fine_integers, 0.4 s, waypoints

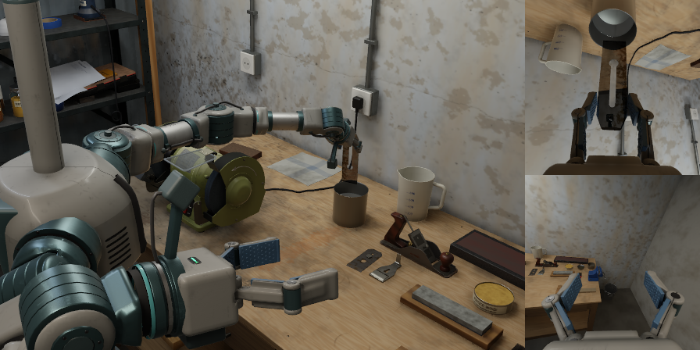R 384 -467 693, 90 43 -7, 43 -87 26, 96. L 632 720 278, 37 67 -64, -88 48 -1, 50. Base. Camera 333 -936 1028, 2 89 -45, 100 -2 0
38404,-46654,69285,-20810,-7621,-20499,9600,63170,72012,27816,-11966,19993,5475,5031,0,0,0

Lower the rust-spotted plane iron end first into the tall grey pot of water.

38392,-46657,69287,-20808,-7612,-20498,9599,62785,71220,21627,-11944,19922,5501,4038,-1,-29,-1
